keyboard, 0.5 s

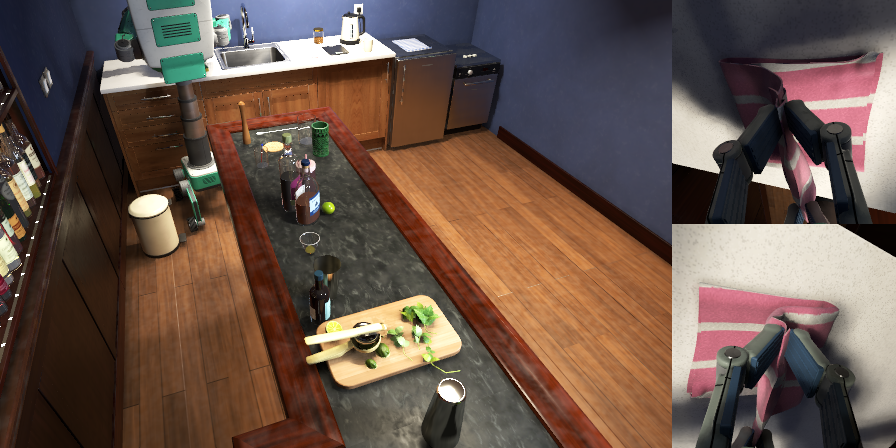R -1155 1076 3179, -24 96 -14, -83 -27 -48, 4. L -1209 1076 3282, -24 96 -15, 83 28 47, 5. Base. Camera 2069, 0 62 78, 100 1 0

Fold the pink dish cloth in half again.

R> d22 f21 w13 k1 j3 x1 L> d22 f21 w12 k1 j3 x1
